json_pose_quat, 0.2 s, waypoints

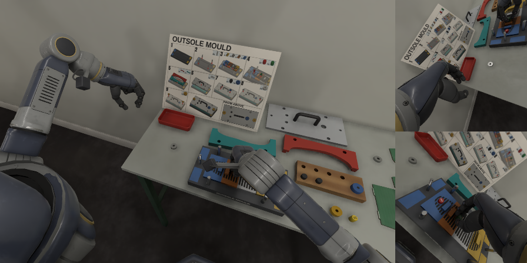R 428 17 53, 0 0 -100, 97 26 0, 7, tips 15 35 124, 24 55 126, 6 60 125, -10 43 56, -22 42 51. L 485 402 163, 0 0 -100, -71 71 0, 24, tips 15 -27 125, 23 -66 125, 7 -66 125, -10 -40 66, -21 -39 59. Base. Camera 105 28 606, 60 22 -77, 34 -94 0
{"right": {"position": [0.428, 0.017, 0.053], "rotation": [0.001, 0.608, 0.794, -0.001], "gripper": 0.007, "thumb": [0.015, 0.035, 0.124], "index": [0.024, 0.055, 0.126], "middle": [0.006, 0.060, 0.125], "ring": [-0.010, 0.043, 0.056], "little": [-0.022, 0.042, 0.051]}, "left": {"position": [0.485, 0.402, 0.163], "rotation": [0.001, 0.382, -0.924, 0.002], "gripper": 0.024, "thumb": [0.015, -0.027, 0.125], "index": [0.023, -0.066, 0.125], "middle": [0.007, -0.066, 0.125], "ring": [-0.010, -0.040, 0.066], "little": [-0.021, -0.039, 0.059]}, "base": [0.000, 0.000, 0.000]}

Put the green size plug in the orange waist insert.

{"right": {"position": [0.428, 0.016, 0.052], "gripper": 0.000, "thumb": [0.016, 0.044, 0.121], "index": [0.023, 0.052, 0.124], "middle": [0.006, 0.055, 0.123], "little": [-0.021, 0.041, 0.051]}, "left": {"position": [0.486, 0.402, 0.163], "little": [-0.022, -0.039, 0.059]}}
